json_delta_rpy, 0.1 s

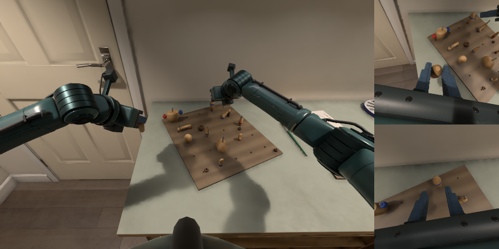R 727 -134 114, 69 14 -71, 20 -98 0, 33. L 510 149 181, 66 -27 -70, -37 -93 0, 21. Base. Head 0 41. Camera 114 0 505, 75 0 -66, 0 -100 0

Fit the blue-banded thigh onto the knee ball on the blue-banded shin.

{"right": {"position": {"x": 7.1, "y": 1.8, "z": -4.8}}, "left": {"position": {"x": -8.9, "y": 5.8, "z": 1.0}, "grip": 0.00}}
